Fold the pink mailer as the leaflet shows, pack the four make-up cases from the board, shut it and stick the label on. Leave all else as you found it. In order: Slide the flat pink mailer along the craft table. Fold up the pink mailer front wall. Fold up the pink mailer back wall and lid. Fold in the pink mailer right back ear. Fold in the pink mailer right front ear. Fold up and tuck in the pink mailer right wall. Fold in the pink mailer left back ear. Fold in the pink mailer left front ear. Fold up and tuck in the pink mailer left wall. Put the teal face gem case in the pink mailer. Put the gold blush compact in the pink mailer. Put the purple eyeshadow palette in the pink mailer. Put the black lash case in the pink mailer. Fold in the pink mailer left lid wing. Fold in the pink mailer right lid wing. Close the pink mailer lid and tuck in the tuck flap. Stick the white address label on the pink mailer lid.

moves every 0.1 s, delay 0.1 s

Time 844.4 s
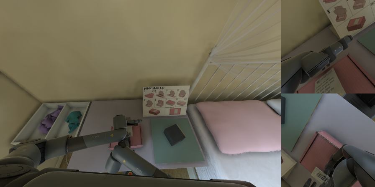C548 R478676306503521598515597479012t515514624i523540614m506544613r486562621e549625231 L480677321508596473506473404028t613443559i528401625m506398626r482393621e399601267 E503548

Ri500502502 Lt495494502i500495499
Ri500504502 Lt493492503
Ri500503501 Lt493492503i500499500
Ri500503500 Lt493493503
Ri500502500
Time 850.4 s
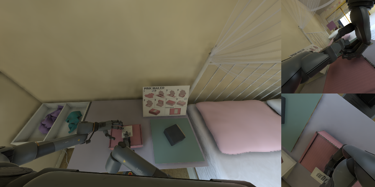C548 R478676306503521598515597479012t515514624i523540614m506544613r486562621e549625231 L453681318547588509416547475022t601431563i529393623m506393624r482393621e385588258 E503548

Ri500505503
hold
Ri500500501
Ri500496499
Ri500496498
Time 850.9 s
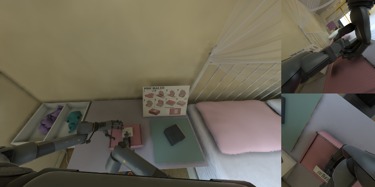C548 R478676306503521598515597479015t515514624i524545617m506544613r486562621e549625231 L453681318547588509416547475022t601431563i529393623m506393624r482393621e385588258 E503548

Ri500495497
hold
hold
Ri500501500
Ri500503500
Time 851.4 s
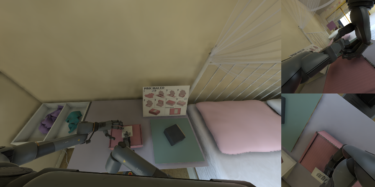C548 R478676306503521598515597479012t515514624i523540614m506544613r486562621e549625231 L453681318547588509416547475022t601431563i529393623m506393624r482393621e385588258 E503548

R500500500499500500500
R501500500497501499500i500504501e498500506
R501500500496502498500i500503502e497500510
R501500500495503498500i500500501e497499511
R501500500495503498500i500497500e497499510
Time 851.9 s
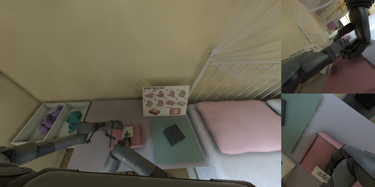C548 R478676306506525597517595474014t515514624i523545616m506544613r486562621e549624233 L453681318547588509416547475022t601431563i529393623m506393624r482393621e385588258 E503548

R501500500495502498500e498499510
R501501501495501499500i500497499e499500510
R500501501494501500500e499499509
R500501500494501499500e499499509
R501501500494501499500i500501500e500499510
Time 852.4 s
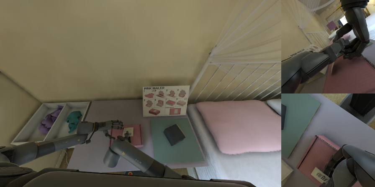C548 R479677306509534593518592464012t515514624i523541615m506544613r486562621e548624238 L453681318547588509416547475022t601431563i529393623m506393624r482393621e385589258 E503548

R501502500495501500500i500503500e501499510
R501501500495500500500e501499509
R501501499494500499500i500503501e500499509
R501501499494500499500e500499509
R500502498495500500500i500499501e500498509
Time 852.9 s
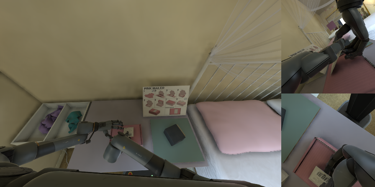C548 R479678306510544589518587455014t515514624i523544615m506544613r486562621e548624244 L453681318547588509416547475022t601431563i529393623m506393624r482393621e385588258 E503548

R500502499495500500500i500497500e500498509
R500501499494500499500e499499507
R500501499494500499500i500497499e498499504
R501501498494500500500i500498498e497499500
R501501498494500500500i500500499e496500497
